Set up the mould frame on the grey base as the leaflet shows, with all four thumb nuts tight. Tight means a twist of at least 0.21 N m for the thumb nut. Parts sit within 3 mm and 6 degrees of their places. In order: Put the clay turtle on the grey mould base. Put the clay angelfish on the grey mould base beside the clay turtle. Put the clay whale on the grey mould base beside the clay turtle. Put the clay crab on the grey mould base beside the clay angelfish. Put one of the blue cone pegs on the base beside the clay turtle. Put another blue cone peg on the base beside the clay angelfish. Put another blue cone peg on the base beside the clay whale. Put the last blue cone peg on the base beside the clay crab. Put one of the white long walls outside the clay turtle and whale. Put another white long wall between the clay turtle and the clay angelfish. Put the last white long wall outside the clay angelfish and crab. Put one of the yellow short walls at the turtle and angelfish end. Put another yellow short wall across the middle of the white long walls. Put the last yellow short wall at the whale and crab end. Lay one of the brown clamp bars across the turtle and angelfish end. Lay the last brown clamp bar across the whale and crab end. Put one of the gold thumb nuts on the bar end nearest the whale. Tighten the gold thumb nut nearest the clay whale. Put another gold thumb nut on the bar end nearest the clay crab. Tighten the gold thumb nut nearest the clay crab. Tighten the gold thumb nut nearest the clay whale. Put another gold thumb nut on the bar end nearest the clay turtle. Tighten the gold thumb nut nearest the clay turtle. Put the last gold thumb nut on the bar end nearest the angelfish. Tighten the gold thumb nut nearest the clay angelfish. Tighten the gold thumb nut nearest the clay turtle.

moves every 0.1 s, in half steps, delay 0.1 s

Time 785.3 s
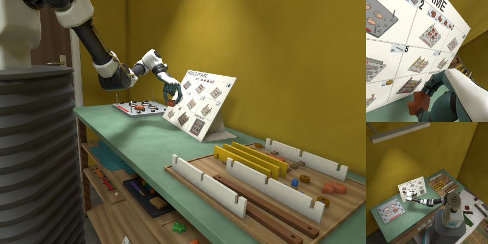C516 R482559547500599487592495462031t515523624i524568625m506571625r490543556l478542551e433529485

B555546508
B554544507
B553543507
B552543507
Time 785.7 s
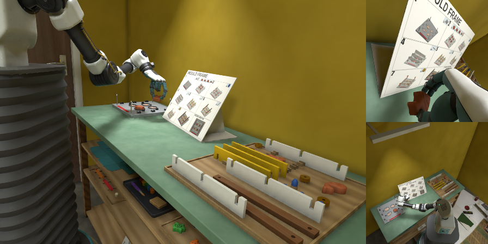C516 R464559571501599486593494463031t515523624i524568625m506571625r490543556l478542551e416529511

B551542507
B550541506
B548539506
B545537506
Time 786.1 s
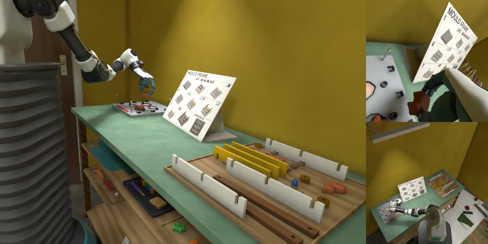C516 R445559596501599486594495465031t515523624i524568625m506571625r490543556l478542551e400529532

B543535506
B540533506
B537531505
B533528504
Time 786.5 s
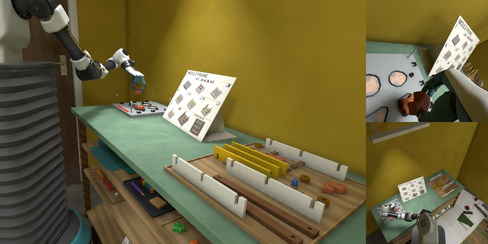C516 R432559613501599486594495467031t515523624i524568625m506571625r490543556l478542551e386529551

B531525504
B527521504
B523518503
B518515502
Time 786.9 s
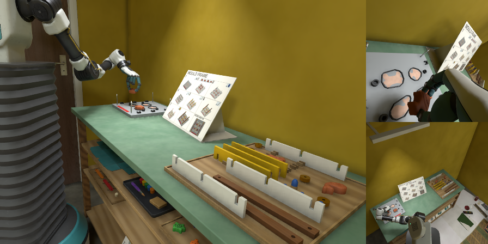C516 R423560626501599486594495468031t515523624i524568625m506571625r490543556l478542551e376530562

B514513502
B510509502
B506505501
hold
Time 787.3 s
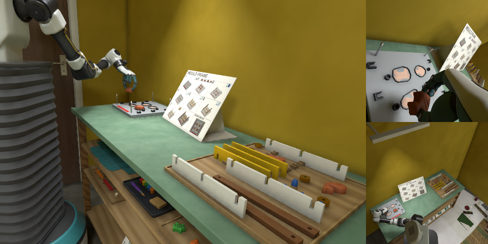C516 R418560631501599486595495468031t515523624i524568625m506571625r490543556l478542551e372530567

hold
hold
hold
hold
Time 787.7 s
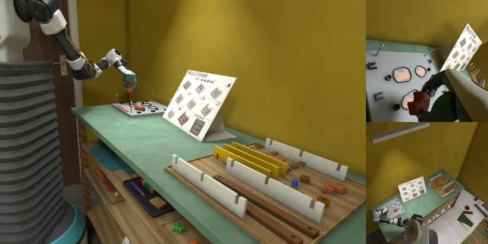C516 R418560630501599487595495468031t515523624i524568625m506571625r490543556l478542551e372530567

R526496488496498501500
R559496476492498503500
R592496465487498506500
R605498461485496508500
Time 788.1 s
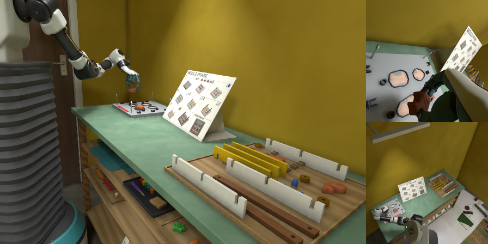C516 R428560627499598481595495470031t515523624i524568625m506571625r490543556l478542551e379528566

R613506457485496507500
R608518456485496507500
R593542461487496504500
R574562468488496504500
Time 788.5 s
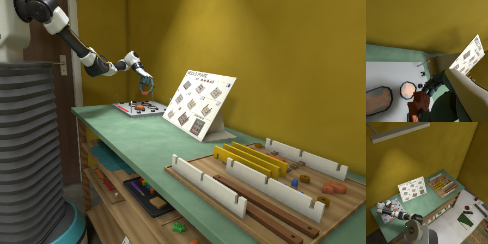C516 R450564619494596471596497473031t515523624i524569625m506571625r490543556l478542551e391522566

R541572477
R516560485498500500500
R499538492
hold
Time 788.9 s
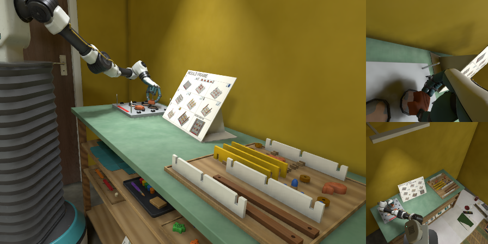C516 R456576617493594467596498473031t515523624i524569625m506571625r490543556l478542551e391519569

hold
Rt501519495m500489496
hold
R496494490 B501500500
R498494486 B503502500
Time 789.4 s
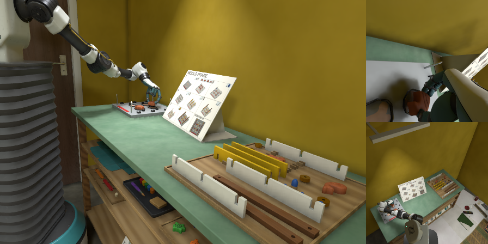C516 R456577617493594468596498473031t515523624i524568625m507571625r490543556l478542551e391519569

R501494482 B505504500
R505494479 B508505499
R506494475 B510506499
R511496470 B512507499
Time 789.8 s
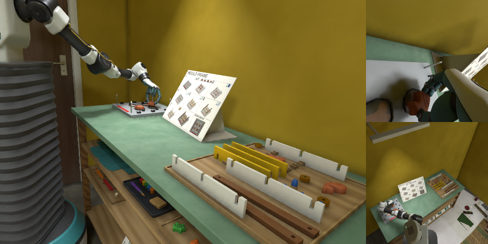C516 R456577617493594468596498473031t515523624i524568625m507571625r490543556l478542551e391521569

R511496470 B512508499
R511496470 B512508499
R510494472500498500500 B511507499
R508494476 B510506499
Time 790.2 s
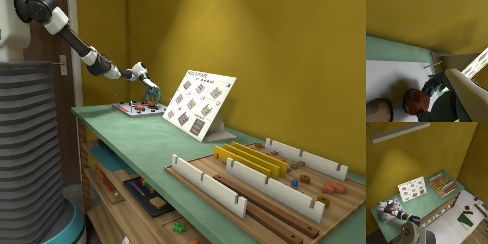C516 R456577617493594468596497473031t515523624i524568625m507571625r490543556l478542551e391523568

R505496481 B508505500
R502496486 B505503500
hold
R498496490
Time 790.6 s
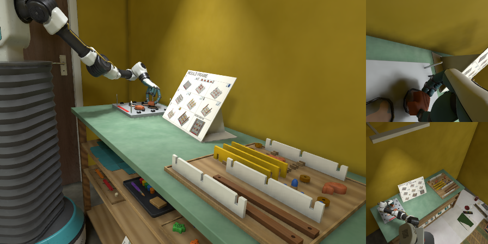C516 R456577617494594467597498474031t515523624i524568625m507571625r490543556l478542551e391523568

hold
hold
hold
hold
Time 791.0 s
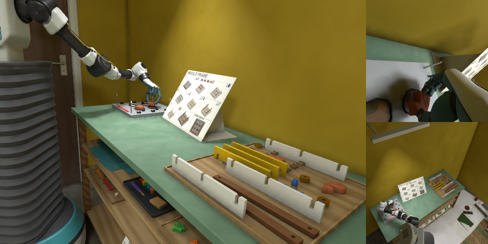C516 R456577617493594468597498474031t515523624i524568625m507571625r490543556l478542551e391523568

hold
hold
R500498490498504498500
R502502488495508497500
R504504487493510497500
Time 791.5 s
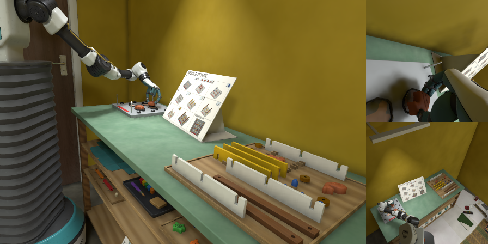C516 R456577616493594466596496471031t515523624i524568625m507571625r490543556l478542551e391523570

R502504489493508497500
R500506490496506499500
R496508490
R494508491
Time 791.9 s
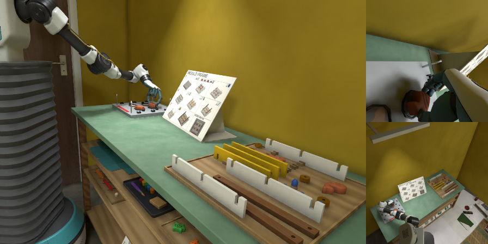C516 R458579615493593463594495468031t515523624i524568625m507571625r490543556l478542551e389520574

R494508491500500498500
R494504491
hold
hold
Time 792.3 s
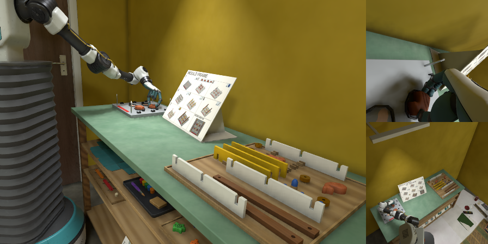C516 R457581615494593463594494468031t515523624i524568625m507570625r490543556l478542551e389519575

Rt501515497i499493498m499492497
Rt500505499i500498499m500497499
Rt500499500i500501500m500501500
Rt500497500i500504500m501503500
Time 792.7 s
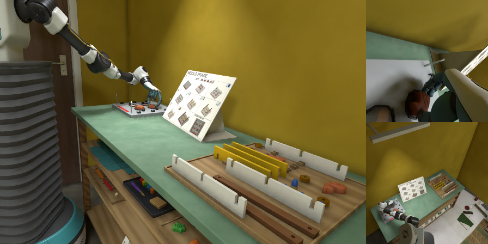C516 R458581615494593463594494468033t515521624i524569625m507571625r490543556l478542551e389520575

Rt500496500i500506501m500505500
Rt500493500i500510500m500508500r500498504l501498504
Ri500506500m500505500r500499504l500499503
Rt500494500m500502500r500498507l501498506
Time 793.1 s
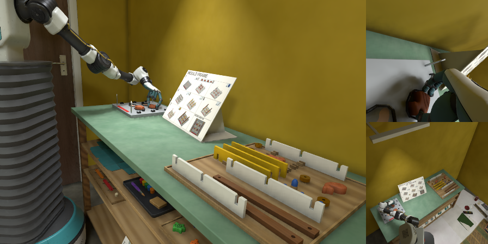C516 R458582615493593463594494468044t515518624i524577625m507578625r490541558l478540553e389520575

R493490493l500500503
R495468493t500494500r500500503l500500503
R493440495r500500502l500500502
R484416501502494500500t500499500r500500502
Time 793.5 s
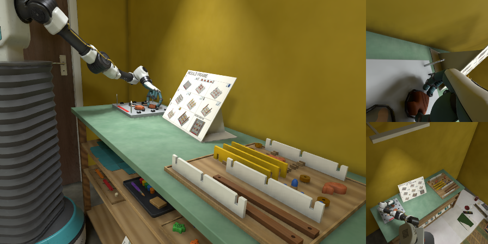C516 R457578615493593463594494468050t515513624i524578625m507578625r490541564l478540557e390521573

R465412512504486499500t500502500
R439430524506476499500t500503500r500500501l501500501
R415456536506468499500
R398480545508460501500
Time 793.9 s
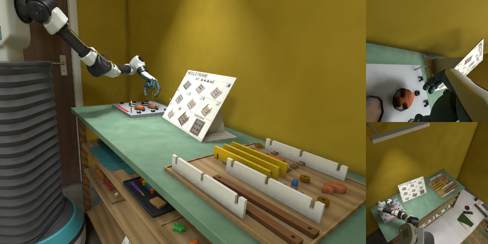C516 R447563621500594466598494482048t515515624i524578625m507578625r490540566l479539559e389526566

R396490547509458503500
R396496545511458502500
R398498545511460502500
R398498545509460503500
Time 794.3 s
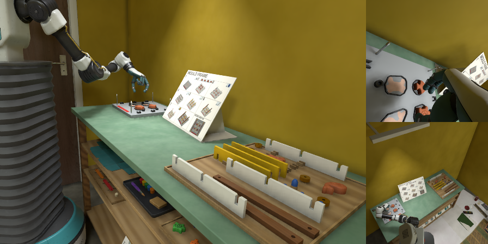C516 R427562631507596473599495510048t515515624i524578625m507578625r490540566l479539559e378534563

R398498547509460503500
R400498547509460505500
R402498544509460505500
R417498538507466505500
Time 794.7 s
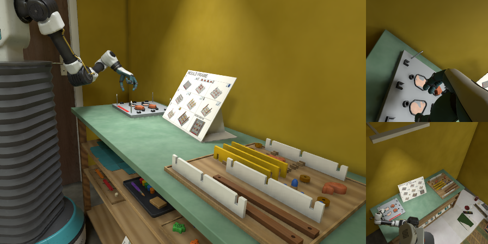C516 R410562640511597480594496534048t515515624i524578625m507578625r490540566l479539559e363539563

R437498526505474503500
R464498514505486503500
R485498505502494502500
hold
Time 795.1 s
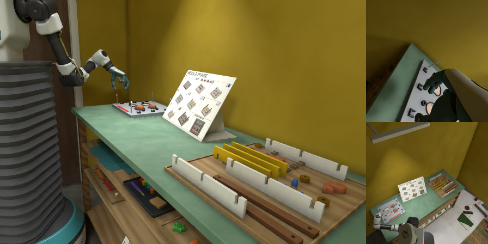C516 R399562645512598485588497548048t515515624i524578625m507578625r490540566l479539559e357540563

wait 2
R497498496
hold
R497496494
hold
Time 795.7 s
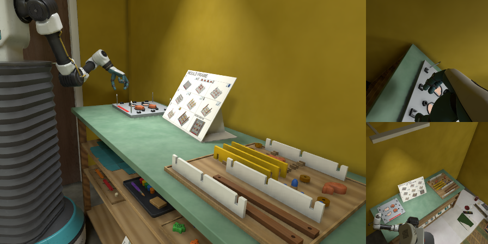C516 R399562645512598485588497548048t515515624i524578625m507578625r490540566l479539559e357540563

hold
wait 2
B498498500
B496496499
B494494499
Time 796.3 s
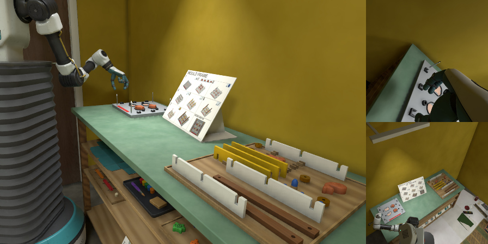C516 R400562644512598485588497548048t515515624i524578625m507578625r490540566l479539559e358540562

B492493498
B489491498
B487489497
B485486497
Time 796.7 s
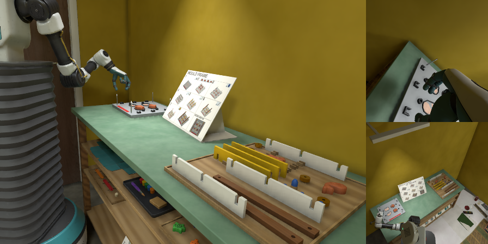C516 R405562638512598485588497548048t515515624i524578625m507578625r490540566l479539559e362540557

B483484496
B481483496
R499498496 B479482495
B477480495
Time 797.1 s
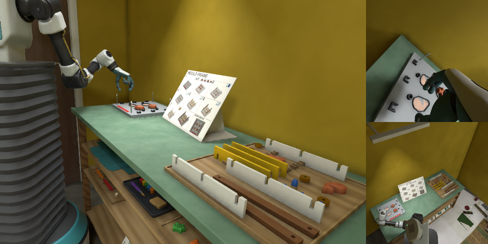C516 R412562630511598485588497547048t515515624i524578625m507578625r490540566l479539559e369540549

B474477495
B473476495
B471474494
B470473493
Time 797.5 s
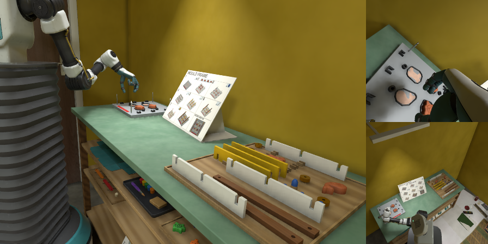C516 R423561615512598485589496545048t515515624i524578625m507578625r490540566l479539559e379540537

B466471491
B465470492
B465468493
B465468493
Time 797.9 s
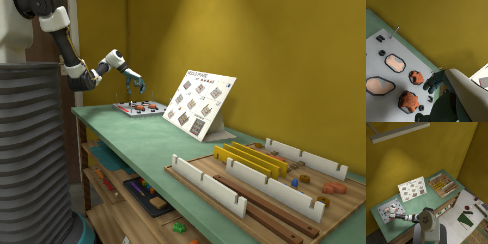C516 R437562600511598484590497543048t515515624i524578625m507578625r490540566l479539559e393539521

B463467493
B462467492
B461466492
B460465492
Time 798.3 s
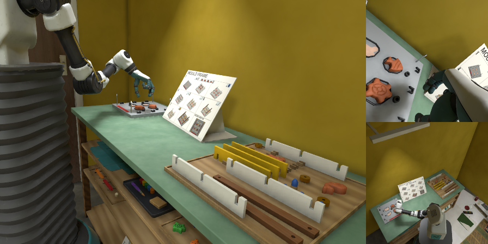C516 R451561582511598484591497541048t515515624i524578625m507578625r490540566l479539559e405539504

B458463492
B458462491
B457462491
B457462491
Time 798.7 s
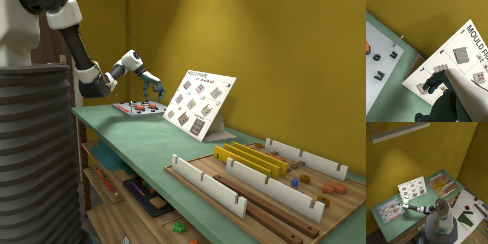C516 R471561557510598484592497539048t515515624i524578625m507578625r490540566l479539559e420539484

B455460491
B456461491
B457462491
B458463491
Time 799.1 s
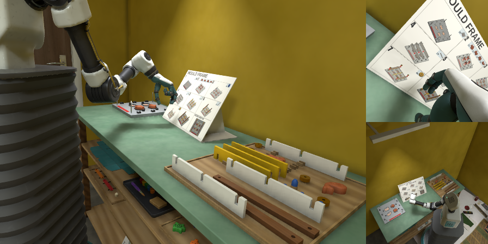C516 R484561537510598484593497537048t515515624i524578625m507578625r490540566l479539559e433539463

B457462490
B457462491
B458463491
B458463491
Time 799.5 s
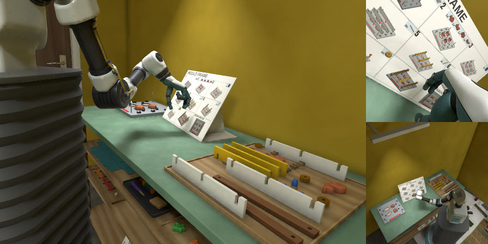C516 R502562512509598483594497534048t515515624i524578625m507578625r490540566l479539559e446539442

B458463491
B460464492
B461465492
B462466492
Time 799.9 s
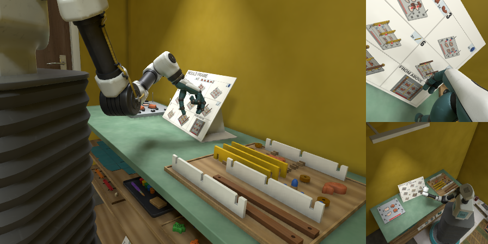C516 R516561490509598483595497532048t515515624i524578625m507578625r490540566l479539559e459539421

B462467492
B463468492
B465469492
B467470493
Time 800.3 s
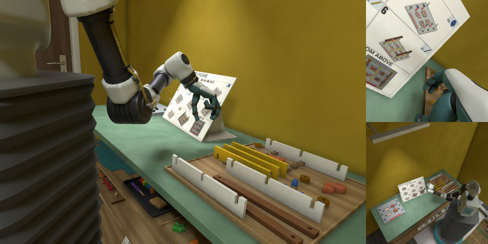C516 R527561472508598483595497530048t515515624i524578625m507578625r490540566l479539559e470539402

B468472493
B469473494
B471474494
B473476494
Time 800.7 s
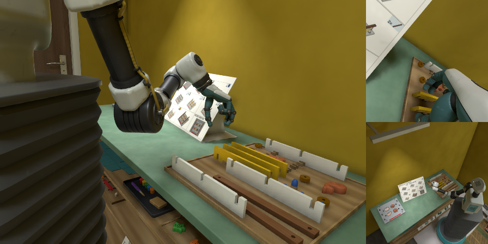C516 R538561453508598483596497528048t515515624i524578625m507578625r490540566l479539559e478539386

B475478494
B477479495
B478480496
B480482496
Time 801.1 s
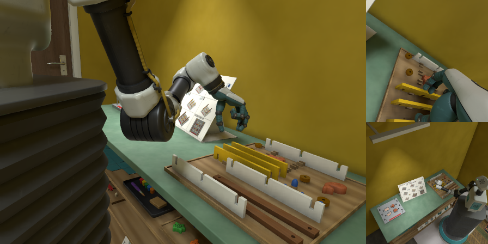C516 R544561441508598483596497527048t515515624i524578625m507578625r490540566l479539559e485539373

B482485496
B485487497
B487489497
B489490498
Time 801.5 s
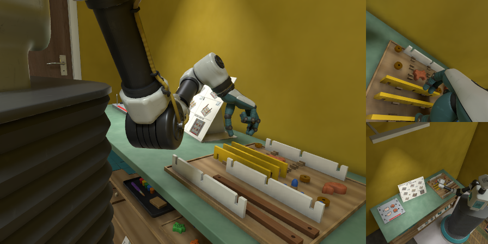C516 R549561432508598483597497525048t515515624i524578625m507578625r490540566l479539559e489539365

B491492498
B494494499
B496496499
hold
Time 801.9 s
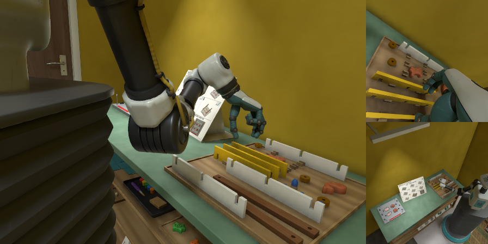C516 R551561428508598483597497525048t515515624i524578625m507578625r490540566l479539559e491539361

hold
hold
R520502489502490500500t500501500
R546502474504480501500t500507500i500497500m499497500
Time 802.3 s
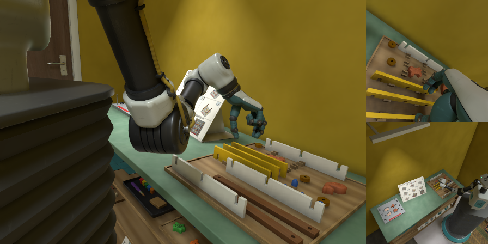C516 R554562427508598484596497529047t515516624i524578625m507578625r490540566l479539559e492539360

R575502461507470503500t500504500i500496500m500496500
R588502455507466505500t500506500
R594504452507462505500t500499500i500500501m500499500
R592502453507462505500t500506499i500497500m500497499r500500499
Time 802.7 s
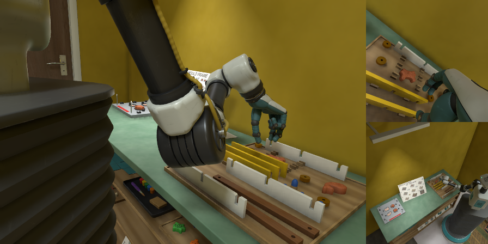C516 R571562419508599490586498551039t515520624i524575626m507575625r490540566l479539559e511537343

R592500453507460505500t500499500i500499500m500499500r500500501
R594500452507460507500
R594502452507462507500r500500501
R594504452507462507500m500501500
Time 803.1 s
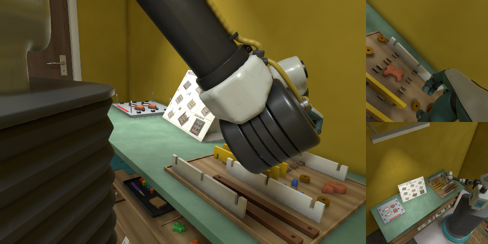C516 R590562410506600496570499572038t515520624i524574626m507574625r490540566l479539559e532522323

R594514452505462507500
R594526454505464507500t500499500
R581550461505470507500
R564570469505476505500
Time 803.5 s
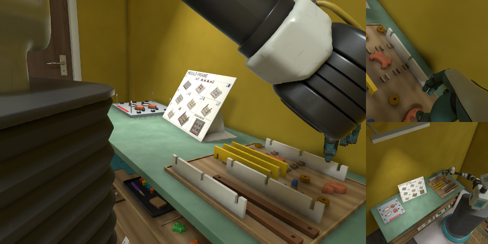C516 R606567402501600499553500585039t515520624i524574626m507574625r490540566l479539559e541510321

R536576482502486502500
R511564494500494500500
R500538500
R498516500
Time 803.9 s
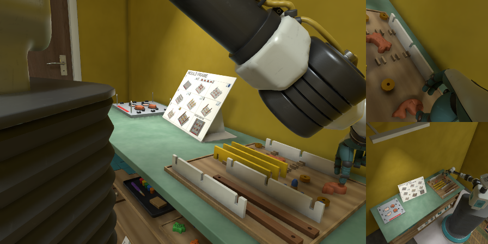C516 R611580400500600500547500588039t515519624i524574626m507574625r490540566l479539559e539514330

hold
hold
hold
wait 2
R498502502
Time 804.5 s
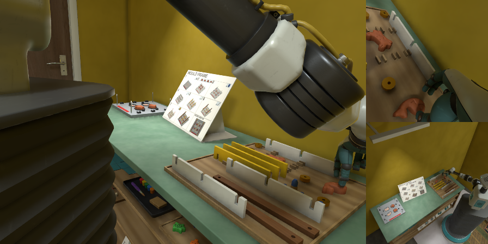C516 R611580400500600500547500588039t515519624i524574626m507574625r490540566l479539559e539514330

hold
hold
hold
R491510493500498500500
R484518486
